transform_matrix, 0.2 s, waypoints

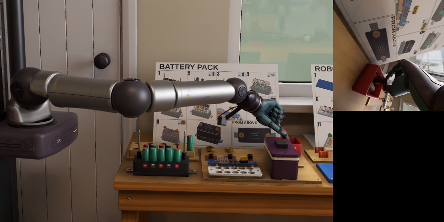R 785 255 67, 77 0 -64, 0 100 0, 5, tips 15 32 125, 16 61 125, 7 44 65, -10 42 57, -22 41 52. Base. Camera 734 -1326 475, -20 96 -22, 98 20 1
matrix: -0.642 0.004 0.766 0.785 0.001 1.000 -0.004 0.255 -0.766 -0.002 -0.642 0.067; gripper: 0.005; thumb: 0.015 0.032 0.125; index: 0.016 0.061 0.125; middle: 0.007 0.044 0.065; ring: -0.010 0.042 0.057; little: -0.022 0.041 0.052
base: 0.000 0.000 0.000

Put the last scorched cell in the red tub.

matrix: -0.643 0.004 0.766 0.785 0.000 1.000 -0.005 0.254 -0.766 -0.003 -0.643 0.066; thumb: 0.015 0.031 0.125; index: 0.016 0.062 0.125; little: -0.022 0.041 0.051
